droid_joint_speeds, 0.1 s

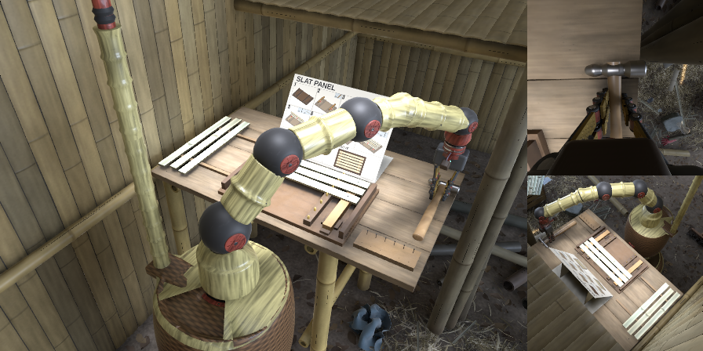R joints 30 40 33 39 0 69 -30, 701 -382 800, -1 1 -100, 1 -100 -1, 22. Torso joints 69. Base. Camera -522 -485 1713, 66 44 -61, 54 -84 -2

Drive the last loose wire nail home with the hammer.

[0.00, 0.00, 0.00, 0.00, 0.00, 0.00, 0.00, 0.68, 0.000, 0.000, 0.000, 0.00]
